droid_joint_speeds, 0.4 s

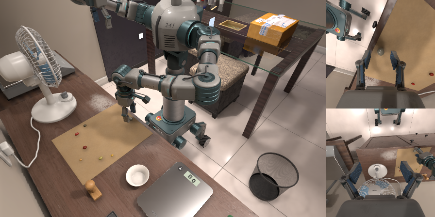R joints 118 35 -67 110 -58 115 -94, 362 -127 340, 0 0 -100, 0 100 0, 96. L joints 94 42 -93 110 88 -86 4, 465 158 37, 0 0 -100, 90 43 0, 53. Torso joints 281. Base. Camera 785 730 698, -49 -53 -70, -73 68 -1

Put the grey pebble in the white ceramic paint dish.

[0.00, 0.00, 0.00, 0.00, 0.00, 0.00, 0.00, 0.00, -0.05, 0.00, -0.02, 0.00, -0.06, 0.04, 0.00, 0.45, 0.000, 0.000, 0.000, 0.000]
